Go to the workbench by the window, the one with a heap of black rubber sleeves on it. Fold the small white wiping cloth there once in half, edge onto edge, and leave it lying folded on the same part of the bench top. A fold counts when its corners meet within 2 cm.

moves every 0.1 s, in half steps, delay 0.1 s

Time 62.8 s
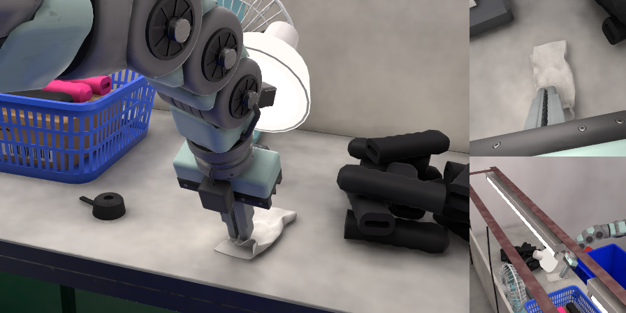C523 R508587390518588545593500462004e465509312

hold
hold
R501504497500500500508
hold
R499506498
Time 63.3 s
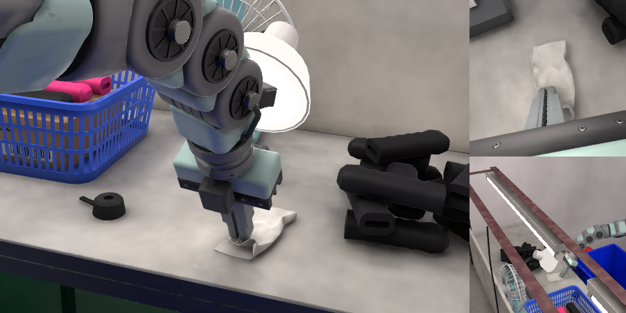C523 R508587389518588545593500462003e465509312

hold
hold
R501504497
hold
R499506498500500500508
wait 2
R499496498
R497490495497502499500
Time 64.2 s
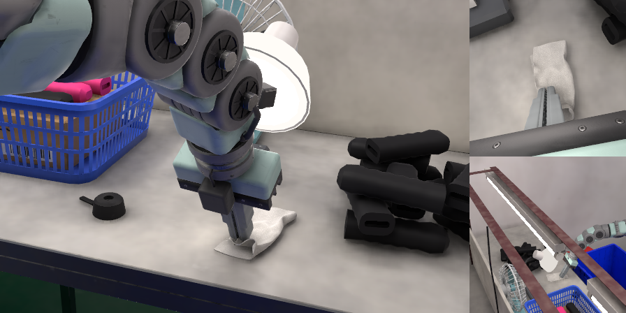C523 R508587389518588545593500462002e464509311

R492490486
R485492478
R485498478
R491502489
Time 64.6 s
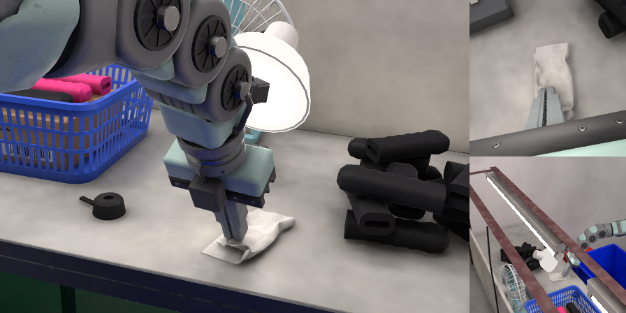C523 R505585385519588544592499462002e464508307

R496506493
R500504496
hold
hold
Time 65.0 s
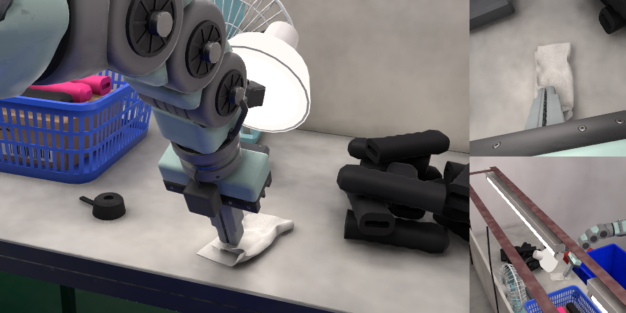C523 R505586385519588544592500462002e463509306

hold
R497496495500500500490
R493494492
R493504492
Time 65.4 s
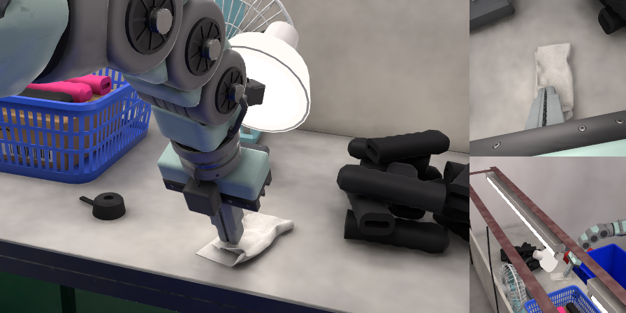C523 R504585384519588544592499461002e463508305

R496510498500498500516
R500508500
hold
R500500500
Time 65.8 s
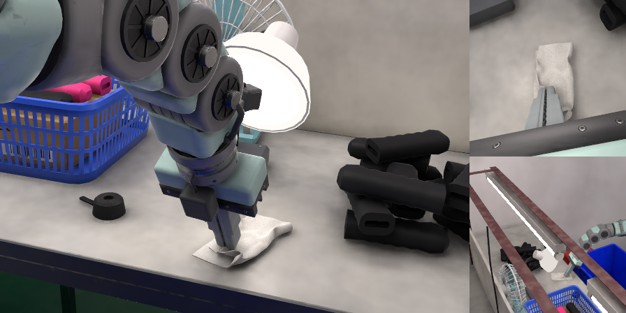C523 R504586383518588544593500462002e463509304

hold
hold
hold
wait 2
R499494498
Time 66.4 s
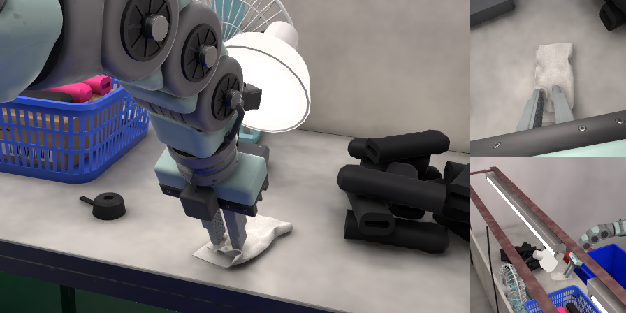C523 R504586383518588544593499462018e463509304

R497484495
R494470494
R491460496502500499512
R484454505499494494500
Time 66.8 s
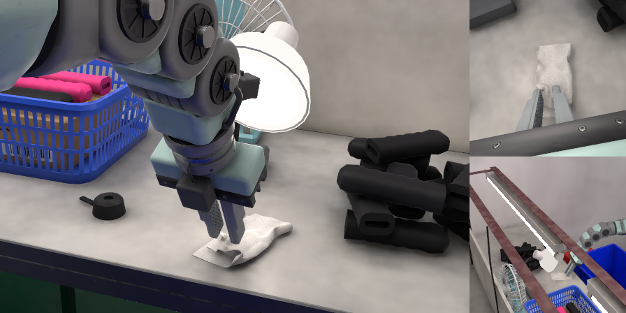C523 R503582382519588544592499462018e463507302

R477454509496490489500
R472452516495488484500
R473458513496488486500
R479470512497492490500
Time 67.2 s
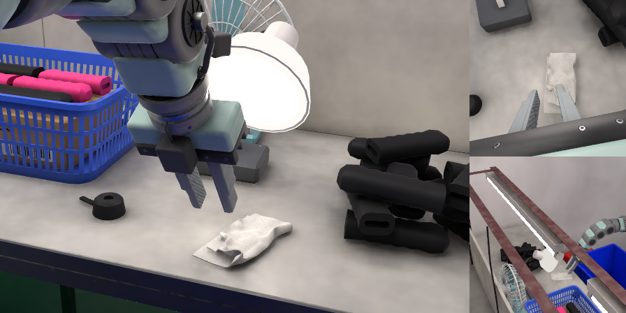C523 R497571384525587543594488469030e462502300

R491482508497496495500
R494490506498496497500
hold
hold
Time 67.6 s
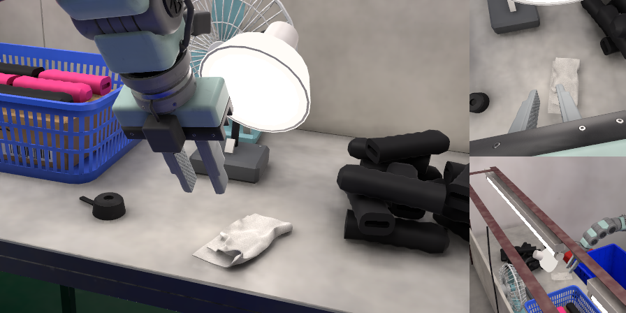C523 R495568385527587542595484472030e462501301

hold
R500502500500496500503
R500502500498492501500
R503504501497486502500
R503506505495478503500
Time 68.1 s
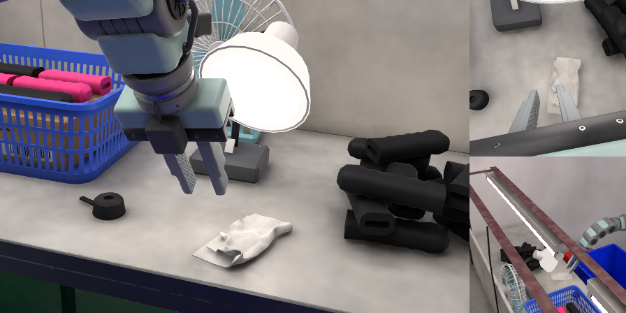C523 R496569385524587542596485476030e462500301

R503508505495470503500
R505508504494466501500
R505508501492466502500
R503508505492466502500
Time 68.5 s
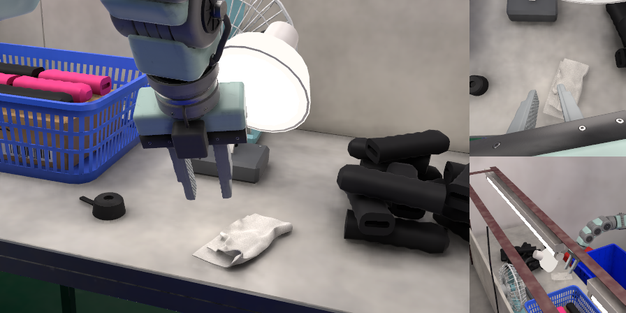C523 R497571386513590542599486499033e466499303

R505510504492466502500
R505508504492466502500
R506506506492466502500
R504510502492466502500
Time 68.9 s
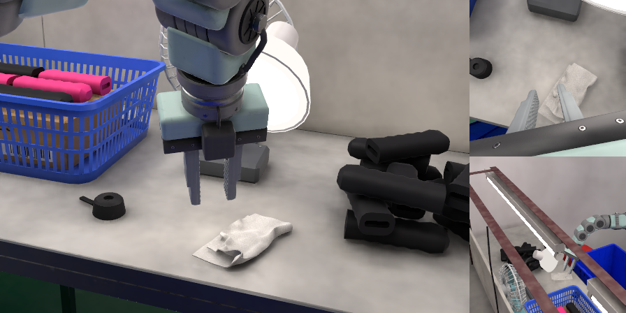C523 R498573387500592539596489525033e470499309

R504510502494466501500
R505508501492464502500
R504510500491464501500
R506506503491466501500
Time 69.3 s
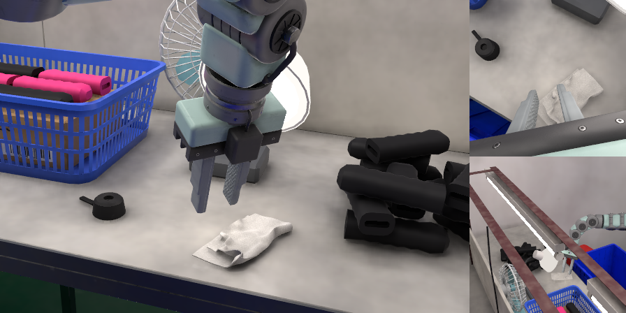C523 R498575387489594533587493549033e474497317

R503510498489466502500
R505508501492466502500
R503510501492468502500
R504510500494470501500
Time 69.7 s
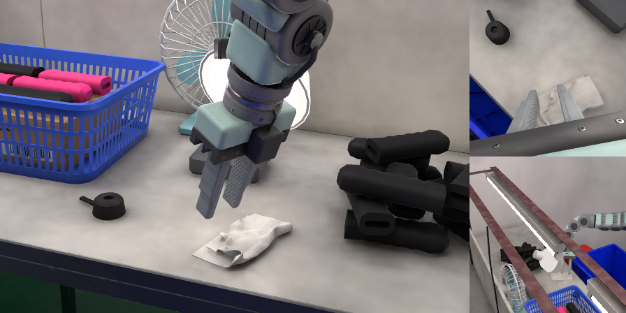C523 R499577388480595524571497570033e476494330

R504520500496480500500
R504532500496490500500
R503532501497496499500
R502524503e497496523
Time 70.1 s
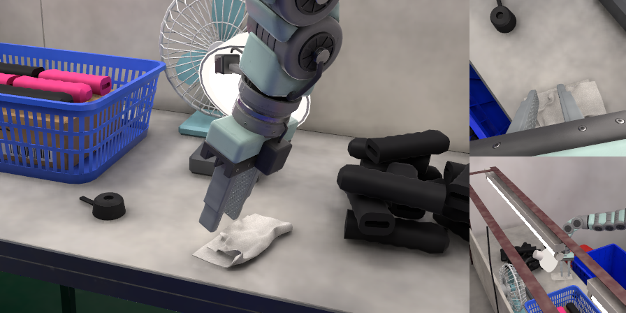C523 R500583388475595519562500579033e478490343

R501514497
hold
hold
hold
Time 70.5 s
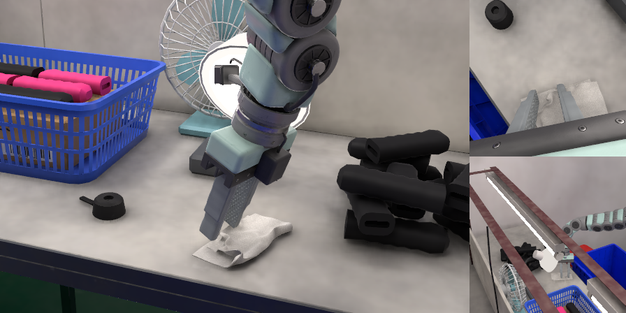C523 R500585387476595519562500579033e478490345

R501500502
R501504502499500498500
R501508502
R498512501
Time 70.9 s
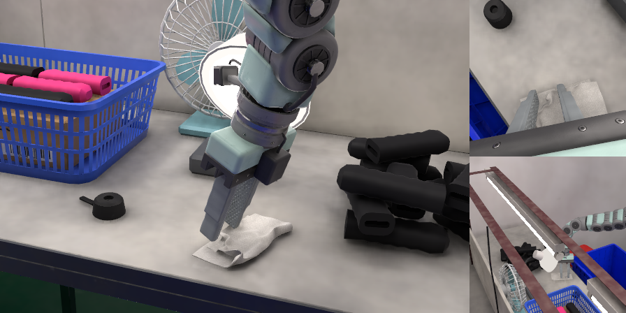C523 R500586388477596518562500579033e478490345

R501512502
R500514500
R500512500
R500500500
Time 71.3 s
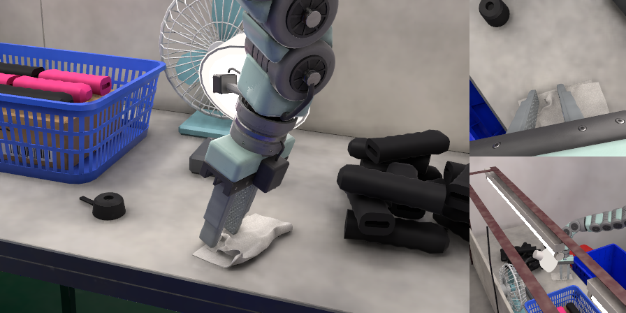C523 R500588388477595518562500579033e478490347

R499500498
hold
hold
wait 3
R500502500
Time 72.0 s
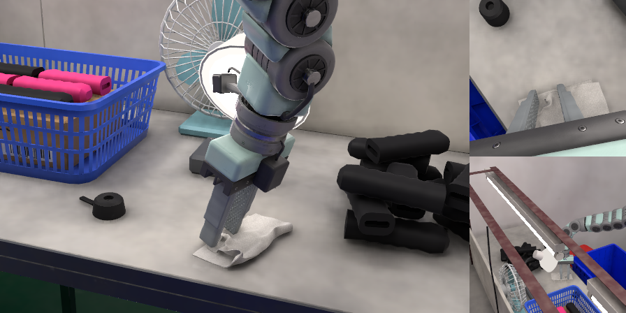C523 R500587388477596518562500579033e478490346

R500504500
hold
R499504498
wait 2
R499504498500500500504
R498504497
R497504495500500500509
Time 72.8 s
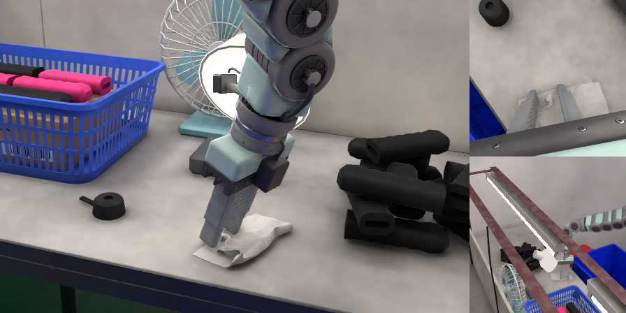C523 R500588388477596518562500579033e478490347

R496504493
R496504493500500500513
R494506494
hold
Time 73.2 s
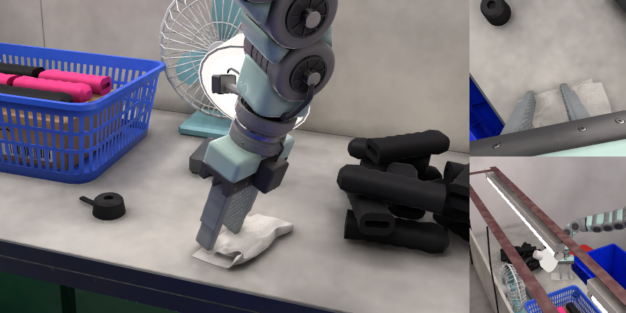C523 R500588387477596518562500579045e477491345

R495506496
hold
hold
hold
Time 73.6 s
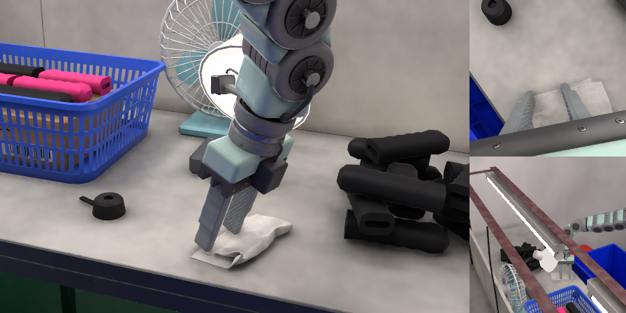C523 R500588387477596518562500579045e477492344

R498494497
R496486498500500500525
R496474500502502499500
R496464500502504499500
